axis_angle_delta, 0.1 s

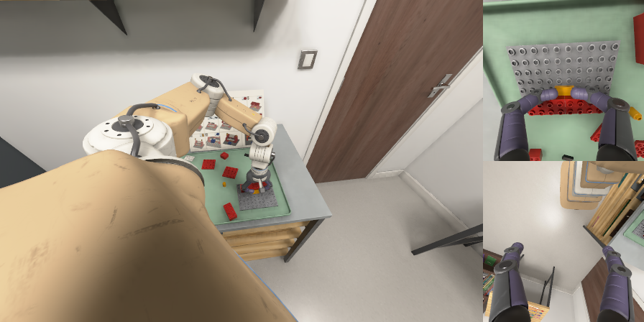R 282 -200 420, 0 0 -100, 0 100 0, 126, tips 0 -74 146, 0 74 147. L 320 360 23, 0 0 -100, -90 43 0, 18, tips 0 19 130, 0 -16 130. Base. Head 58 46. Camera 60 69 613, 37 59 -72, 84 -54 0

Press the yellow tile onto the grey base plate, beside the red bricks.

right rotation: 0.02 1.00 0.00 0.1
left position: 0.0 0.0 -0.2; gripper: 1.0; thumb: 0.0 -0.4 0.0; index: 0.0 0.5 0.0
base: 0.0 0.0 0.0
